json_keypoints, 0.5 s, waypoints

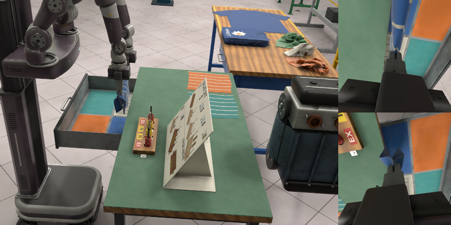R 378 -125 953, 1 0 -100, -100 2 -1, 2. L 385 68 955, 0 0 -100, -100 3 0, 2. Base. Camera 594 -1616 1732, 1 86 -51, 100 2 6
{"right": {"points": [376.8, -125.4, 1073.1, 388.9, -125.3, 953.2, 366.5, -124.8, 953.0]}, "left": {"points": [384.6, 67.5, 1075.1, 373.8, 68.2, 955.1, 395.9, 67.6, 955.1]}, "base": [0.0, 0.0, 0.000]}

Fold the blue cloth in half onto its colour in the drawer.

{"right": {"points": [309.5, -143.4, 1030.0, 332.6, -141.6, 911.8, 312.6, -141.3, 909.6]}, "left": {"points": [314.1, 56.4, 1030.3, 315.7, 51.3, 910.0, 335.6, 51.0, 911.9]}, "base": [0.2, -0.5, 0.000]}
